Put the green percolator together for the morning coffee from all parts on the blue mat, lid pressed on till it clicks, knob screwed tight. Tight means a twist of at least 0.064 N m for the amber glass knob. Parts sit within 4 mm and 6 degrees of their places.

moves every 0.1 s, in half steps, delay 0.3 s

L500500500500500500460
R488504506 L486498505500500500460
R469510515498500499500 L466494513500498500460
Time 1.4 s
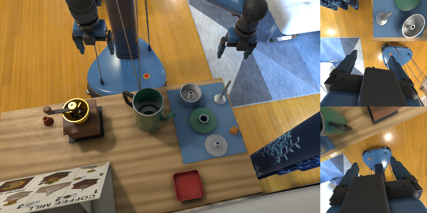C566 R451673380500600500400500501094e414640446 L578690389500600500400500501094e526640450

R446514523497500498500 L442490522497498500500
R423516531496500499500 L422484530497496500500
R410512539494500498500 L408478532497496500465
R405506539494500498500 L402472533497494500500
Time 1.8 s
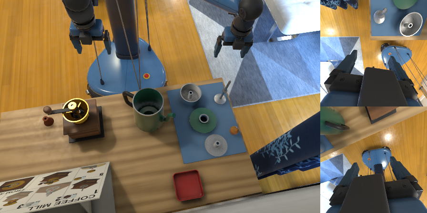C566 R447675382501600499400501501094e412641448 L573689391500600500400500500089e524642452

R403500541493500500500 L402468533497494500500
R401494544494500501500 L402468533497494500500
R400496546 L401474534496494502500
R403504545502500504500 L401486534496494502500
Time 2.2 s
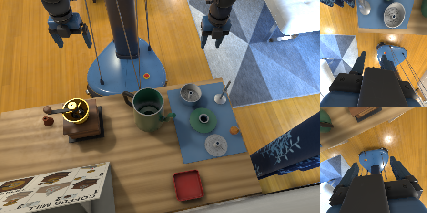C566 R426677390502600495400502501094e402645462 L552684398501600497400501496046e512645463

R408512542504500505500 L405502532497494500500
R416520533506500505500 L412518530497496500500
R432528525508500503500 L424528524496496502500
R449532520509500501500 L438530517
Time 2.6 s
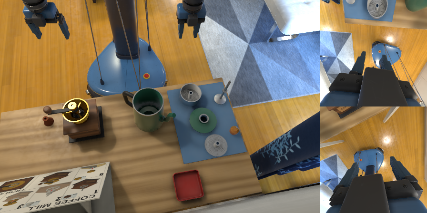C566 R405677400502600494400502501094e397646477 L531679406501600494400501492046e503646478

R466530513506500502500 L457528511499498502500
R484528505503502502500 L473522507
R493518503 L485512504
hold
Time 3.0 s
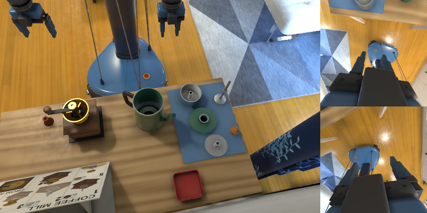C566 R391683406501600499400501501094e398646483 L515685411501600492401501489046e502645491

hold
L500500500
B500502499
B501509496
B503518493
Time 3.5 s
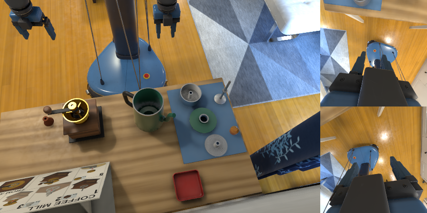C566 R389686406500600500400500501094e398646484 L512687412501600492401500489046e502644494

B505526489
B506534486
B507541483
B508547480
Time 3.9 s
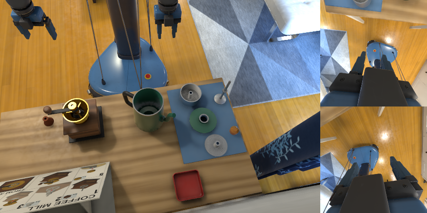C566 R391687407500600500400500503094e402646484 L514687410501600492401501490046e506644493

R503500499 B509552478
B509556477
B510558475
B511559474
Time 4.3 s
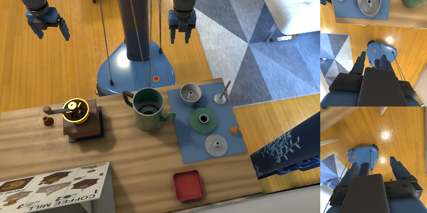C566 R405686406500600500400500508094e419646483 L528687404501600492400500495046e524644487

B511560475
B510559475
L498500499 B509556476
B509552478
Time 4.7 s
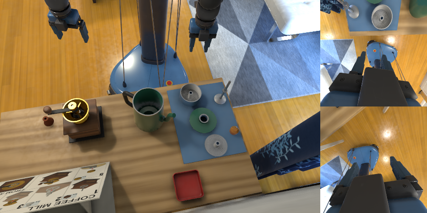C566 R424686405500600500401500515094e444646480 L547687393500600492400500503046e548644476

B508548480
B507542482
B506536485
B505528488
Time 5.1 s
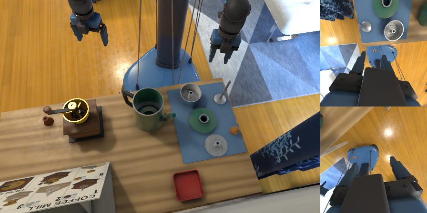C566 R444686402500600500403500523094e468646476 L564688381499600492401500510046e572644464

B503520491
B502511495
hold
hold
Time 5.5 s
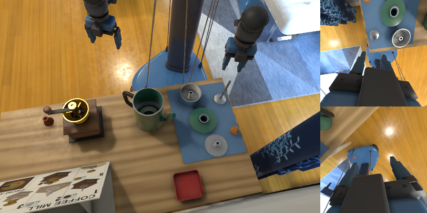C566 R455686399500600500404500527094e483646472 L575688372499600492401500515046e587644455

hold
hold
hold
hold
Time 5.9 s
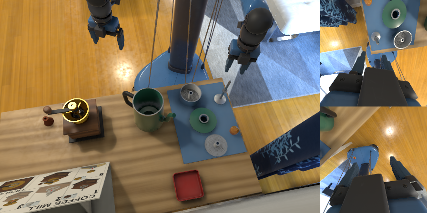C566 R457686399500600500404500528094e486646471 L576688371499600492401500516046e589644453

hold
hold
hold
L492510480
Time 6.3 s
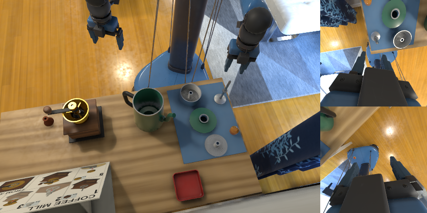C566 R457686399500600500404500528094e486646471 L576688371499600492401500516046e589644453

L489522460
L490538458
L492552465
L494552476
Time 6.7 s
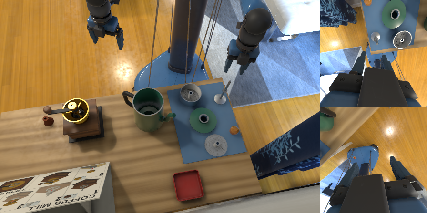C566 R457687399500600500404500528094e486646471 L576688369499600492401500516046e589645451

L497544490
L499532497
L500524500
hold
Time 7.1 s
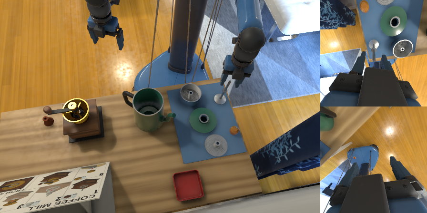C566 R457687399500600500404500528094e486646471 L574699362499600493401500516046e588646445

L500504500
L500500500
L500500500500500500460
L499500502500500500460
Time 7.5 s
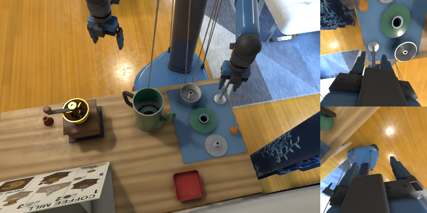C566 R457686399500600500404500528094e486646471 L574704361499600492401500516046e588646444

L499498502500500500460
L500498500
L500500500500500500468
hold
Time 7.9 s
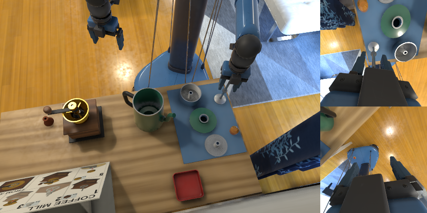C566 R457687399500600500404500528094e486646471 L574705361499600492401500516046e588646445

hold
hold
L500496500
L500488500
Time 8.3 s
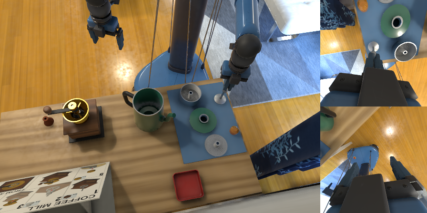C566 R457687399500600500404500528094e486646471 L574704361499600492401500516008e588646445

L501476498
L503468499
L503468499
L500472500
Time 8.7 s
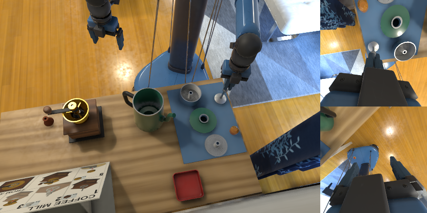C566 R457687399500600500404500528094e486646471 L574703361499600492401500516008e588646445

L499482502
hold
hold
hold
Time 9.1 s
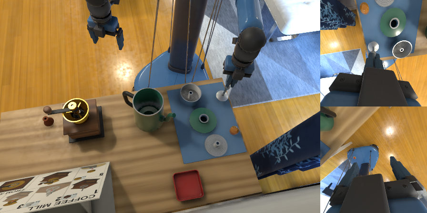C566 R457687399500600500404500528094e486646471 L574696361499600492401500516008e588646444

L493480495500502500500
L484460492500506500500
L467446486498510499500
L451440477497514501500
L439438469497516503500
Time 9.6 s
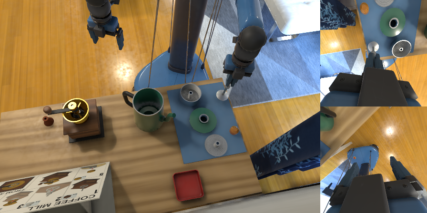C566 R457687399500600500404500528094e486646471 L573694361499600492401500516008e588646444

L433438462495516502500
L428440458493518502500
L424442457492520504500
L422444456489520507500
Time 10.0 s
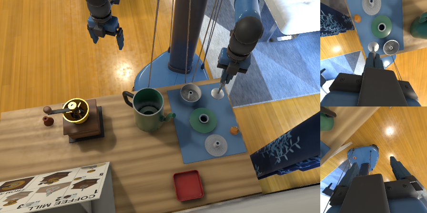C566 R457686399500600500404500528094e486646471 L563681356497599490403500526008e586646435

L419448455486518508500
L417454454487520506500
L416458456487520506500
L412462461492520505500
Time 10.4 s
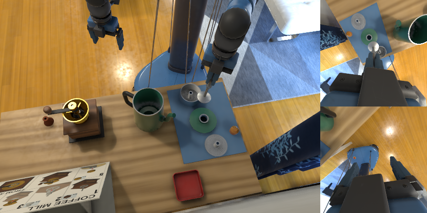C566 R457687399500600500404500528094e486646471 L546669346493599484408500540008e580645421

L407468468495520502500
L404480481500518500500
L406492495508518496500
L412500508512516492500
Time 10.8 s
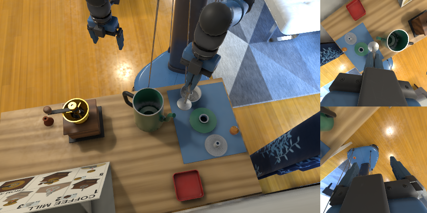C566 R457687399500600500404500528094e486646471 L527659337487597478415501553008e571642409

L419506517514512490500
L435510519512510490500
L453512517512508492500
L470512512508506495500
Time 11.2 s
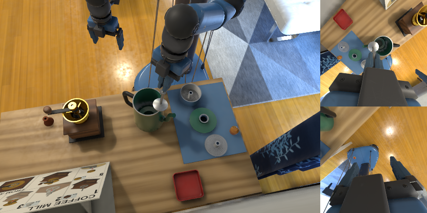C566 R457687399500600500404500528094e486646471 L506657335488598484423501564008e559635400

L484512509504504495500
L494506504
hold
hold
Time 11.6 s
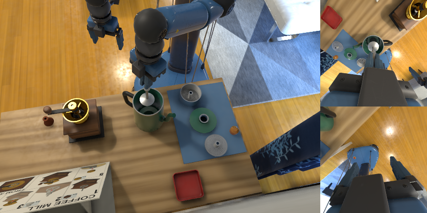C566 R457687399500600500404500528094e486646471 L495660339494600493428500569008e550630396

hold
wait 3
L504518500
L507540498
L509560499
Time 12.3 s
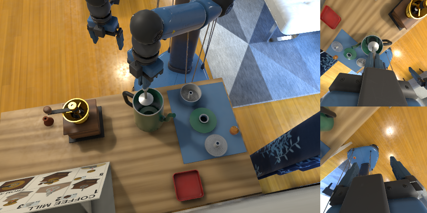C566 R457687399500600500404500528094e486646471 L494661339495600494428501570008e550630396

L506576500
L503590503
L500594504
L501586503
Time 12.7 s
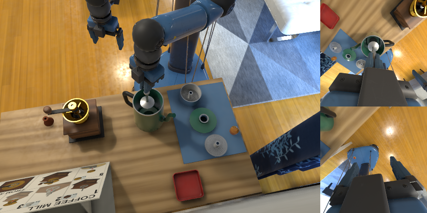C566 R457687399500600500404500528094e486646471 L495669339495600494428501570008e552632398

L499574502
L499558502
L500544500
L501532498
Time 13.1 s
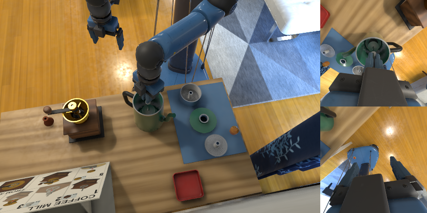C566 R457687399500600500404500528094e486646471 L496689339495600494428501570008e554634400

L501522498
L500512500
L500508500
hold
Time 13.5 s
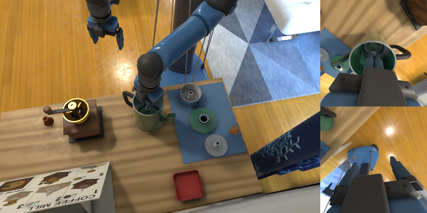C566 R457687399500600500404500528094e486646471 L496700339495600494428501570008e554634400

hold
L500500500502500501522
hold
L502500501500500500500
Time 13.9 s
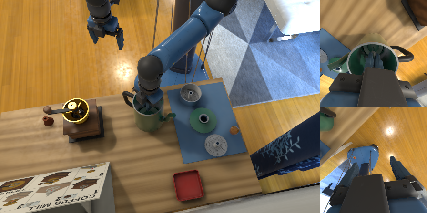C566 R457687399500600500404500528094e486646471 L496702339495600494428501570008e554634400

hold
L500500500
hold
hold
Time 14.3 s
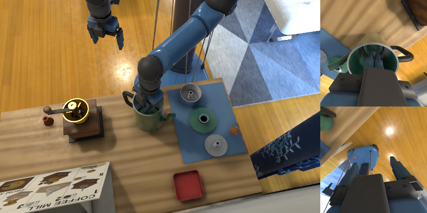C566 R457687399500600500404500528094e486646471 L496702339495600494428500570012e554633400

hold
L500476500
L500454500
L501438503
L507430505500498500504
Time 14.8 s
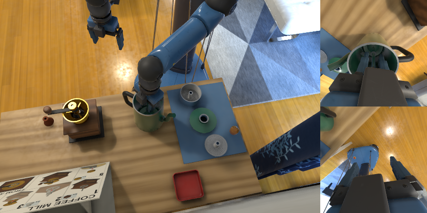C566 R457687399500600500404500528094e486646471 L496703339495600494428500570030e554633400

L524436515501496498500
L545452528503496497500
L569478539503494497500
L585500547503492497500
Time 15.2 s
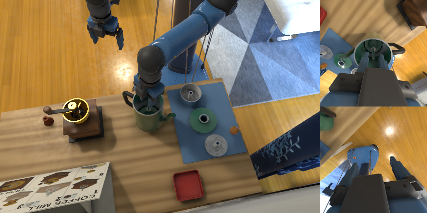C566 R457687399500600500404500528094e486646471 L496690339494600494428500569030e555634401

L590520551503490497500
L589536548503490497500
L584550544503490497500
L576556541505490498500
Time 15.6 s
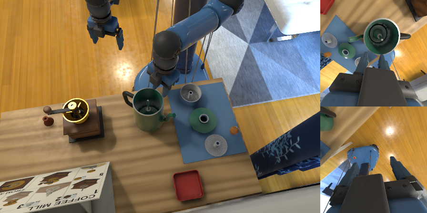C566 R457687399500600500404500528094e486646471 L510684347496600495425500566034e564640409

L567556538505492498500
L556556532503492497500
L543552522501494496500
L530544516501496498500
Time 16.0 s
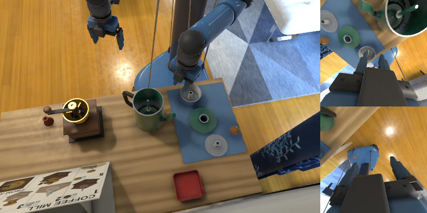C566 R457686399500600500404500528094e486646471 L529694357498600498420500560034e577645422

L517534511501496498500
L508522507
L503510503
hold
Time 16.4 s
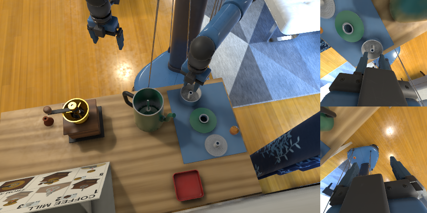C566 R457686399500600500404500528094e486646471 L539705363500600500417500556034e583646429

L500500500
hold
R500500500 L500500500
R500510500e500510500 L500510500e500510500
R500524500e500526500 L500524500e500526500
